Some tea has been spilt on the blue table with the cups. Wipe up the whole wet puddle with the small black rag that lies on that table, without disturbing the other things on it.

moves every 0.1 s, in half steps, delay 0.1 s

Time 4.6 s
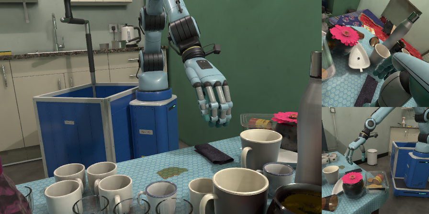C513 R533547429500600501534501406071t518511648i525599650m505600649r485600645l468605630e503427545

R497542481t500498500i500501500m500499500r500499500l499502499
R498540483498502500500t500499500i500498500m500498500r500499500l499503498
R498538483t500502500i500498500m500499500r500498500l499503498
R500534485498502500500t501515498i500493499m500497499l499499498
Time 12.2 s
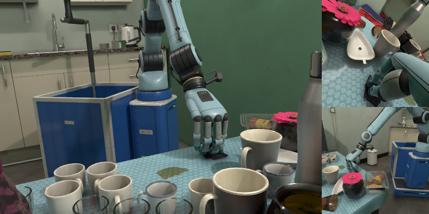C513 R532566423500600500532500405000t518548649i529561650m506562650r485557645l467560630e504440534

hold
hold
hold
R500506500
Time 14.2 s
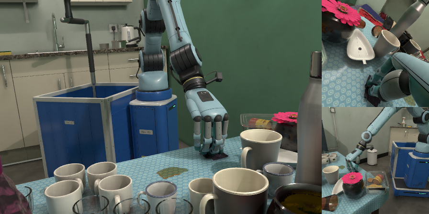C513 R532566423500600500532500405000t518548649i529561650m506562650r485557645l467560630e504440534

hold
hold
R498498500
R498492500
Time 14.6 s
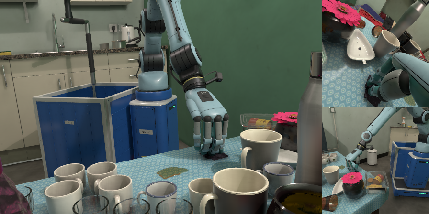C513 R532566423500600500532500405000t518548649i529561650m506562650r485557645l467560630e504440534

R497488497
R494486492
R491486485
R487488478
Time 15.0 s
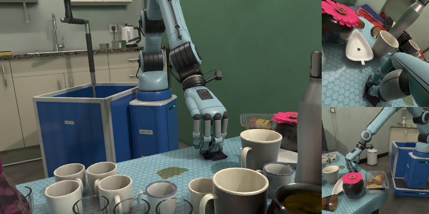C513 R532565422500600500532500405000t518548649i529561650m506562650r485557645l467560630e504440534

R482490473
R477492467
R474494463
R471496458
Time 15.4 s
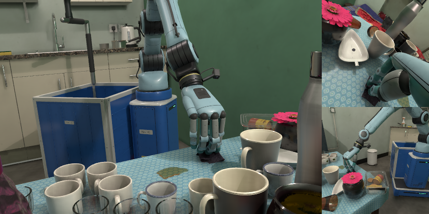C513 R529563418500600500532500405000t518548649i529561650m506562650r485557645l467560630e502441532

R470498455
R470496453
R472498456
R473498458
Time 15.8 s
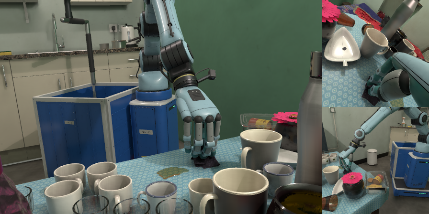C513 R525563411500600501532500405000t518548649i529561650m506562650r485557645l467560630e500445529

R478502466
R481502470
R485504476
R488506483
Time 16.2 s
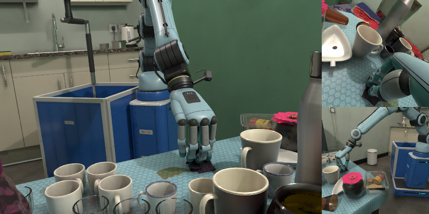C513 R521563406500600501532501405000t518548649i529561650m506562650r485557645l467560630e498448525

R493508488
R496512493
hold
R499506498
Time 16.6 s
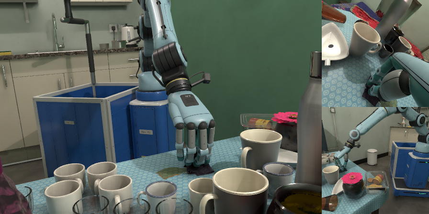C513 R520564404500600501532500405000t518548649i529561650m506562650r485557645l467560630e498451524

hold
hold
hold
R500502500
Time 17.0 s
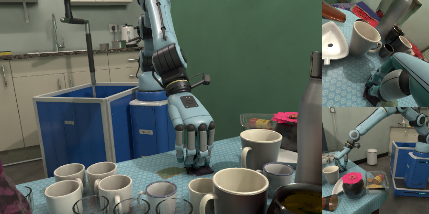C513 R520565404500600500532500405000t518548649i529561650m506562650r485557645l467560630e498451523

R500504500
R498508500
R494510499
R492508498
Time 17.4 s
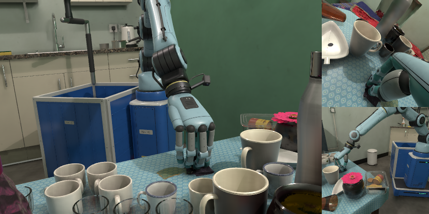C513 R520566403500600500532500405000t518548649i529561650m506562650r485557645l467560630e498452523

R488504497
R486504497
R484504496
R484504496
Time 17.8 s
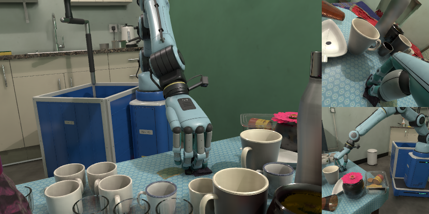C513 R518566403500600500532500405000t518548649i529561650m506562650r485557645l467560630e497452523

R483504496
R481504493
R481504493
R479502493
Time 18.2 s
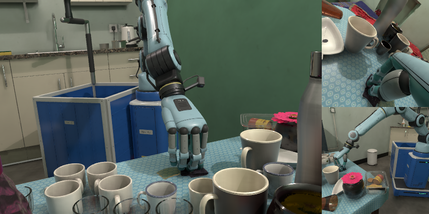C513 R515566402500600500532500405000t518548649i529561650m506562650r485557645l467560630e495453522

R479502493
R479502493
R479502493
R479502493
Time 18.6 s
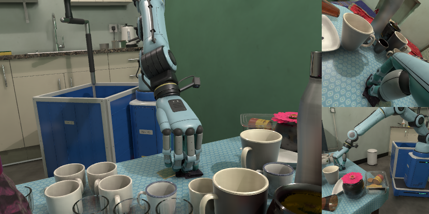C513 R512566401500600500532500405000t518548649i529561650m506562650r485557645l467560630e494454522

R481502493
R482502491
R484502492
R482502491
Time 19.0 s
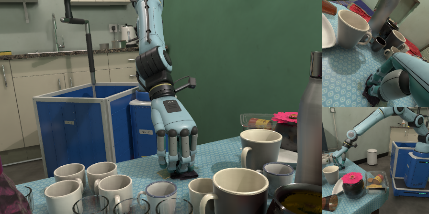C513 R509566399500600500532500405000t518548649i529561650m506562650r485557645l467560630e492455521

R481502493
R480502491
R482502491
R482502491
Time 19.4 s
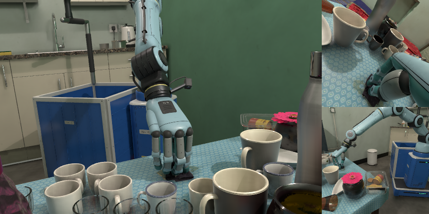C513 R506566398500600500532500405000t518548649i529561650m506562650r485557645l467560630e491456520

R482502491
R481502493
R483504496
R482502498
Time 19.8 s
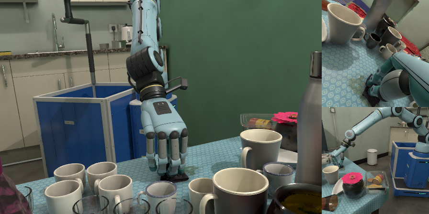C513 R504566397500600500532500405000t518548649i529561650m506562650r485557645l467560630e489457520

R482502499
R481502501
R480502505
R482502508
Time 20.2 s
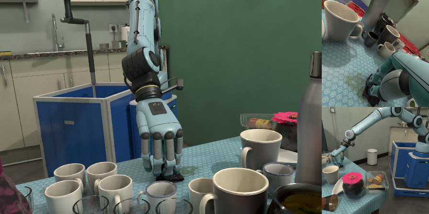C513 R501566396500600500532500405000t518549649i529561650m506562650r485557645l467560630e488457519

R483502510
R486502513
R490502516
R493502519
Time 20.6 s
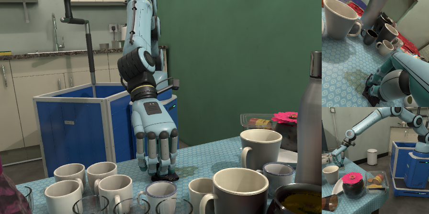C513 R498566398500600500532500405000t518549649i530561650m506562650r485557645l467560630e486456520

R497502520
R501502521
R505502520
R510502517
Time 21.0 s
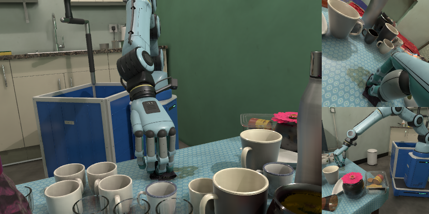C513 R498566401500600500532500405000t518549649i530561650m506562650r485557645l467560630e486454522

R515502516
R517502515
R519502513
R518502511
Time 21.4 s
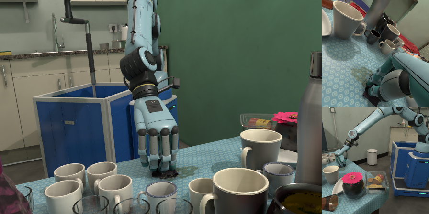C513 R500566403500600500532500405000t518549649i529561650m506562650r485557645l467560630e487452523

R518502511
R518502509
R518502509
R519502507
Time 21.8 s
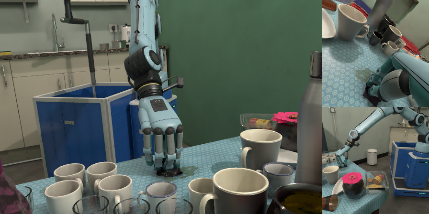C513 R502566404500600500532500405000t518549649i529561650m506562650r485557645l467560630e488451524

R519500507
R521500505
R521500505
R522502503
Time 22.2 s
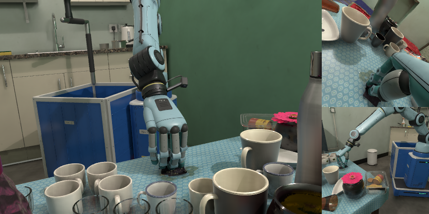C513 R505566405500600500532500405000t518549649i529561650m506562650r485557645l467560630e490450524

R522502503
R520502503
R520500503
R518500502
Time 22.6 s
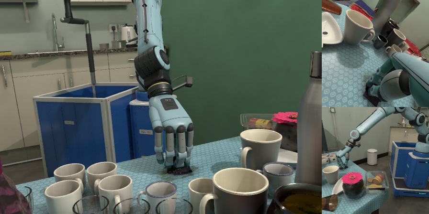C513 R509566406500600500532500405000t518549649i529561650m506562650r485557645l467560630e491450525

R520500501
R519500499
R521502499
R521502499
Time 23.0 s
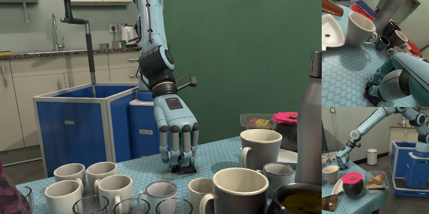C513 R511566406500600500532500405000t518549649i529561650m506562650r485557645l467560630e493450525

R521502499
R521502499
R519502499
R521502499
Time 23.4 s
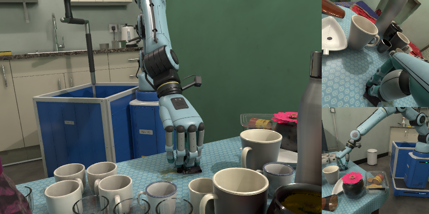C513 R515566406500600500532500405000t518549649i529561650m506562650r485557645l467560630e495450525

R520502501
R520502501
R520502503
R518502502
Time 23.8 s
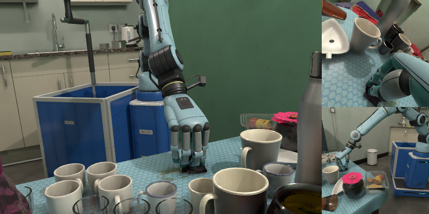C513 R518566406500600500532500405000t518549649i529561650m506562650r485557645l467560630e496450524

R516502502
R512500503
R510500502
hold
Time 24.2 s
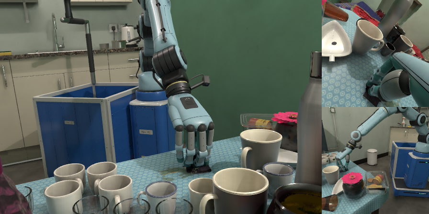C513 R520566406500600500532500405000t518549649i529561650m506562650r485557645l467560630e498450525

hold
hold
hold
R499500498
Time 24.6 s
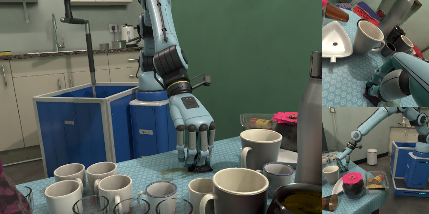C513 R521566406500600500532500405000t518549649i529561650m506562650r485557645l467560630e498450525

R499502496
R498502491
R499502489
R497502487
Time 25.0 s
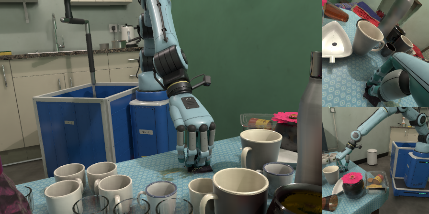C513 R521566406500600500532500405000t518548649i529561650m506562650r485557645l467560630e498450524

R496502484
R494502482
R492502482
R490502481
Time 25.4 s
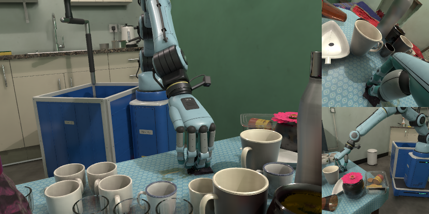C513 R520566403500600500532500405000t518549649i529561650m506562650r485557645l467560630e498452523

R490502483
R487502484
R485502484
R485502486
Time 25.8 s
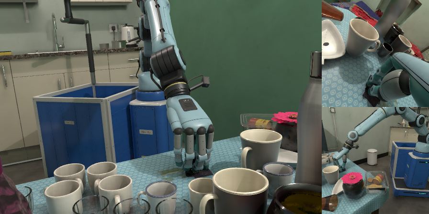C513 R518566401500600500532500405000t518549649i530561650m506562650r485557645l467560630e497454522

R483502485
R484502488
R483502487
R484502490
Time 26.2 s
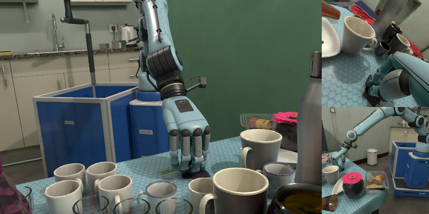C513 R516566399500600500532500405000t518549649i530561650m506562650r485557645l467560630e496456521

R482502489
R482502491
R481502493
R481502495
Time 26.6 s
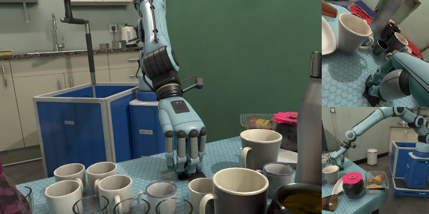C513 R514566397500600500532500405000t518549649i530561650m506562650r485557645l467560630e494457520

R479502495
R479502495
R481500495
R481500493
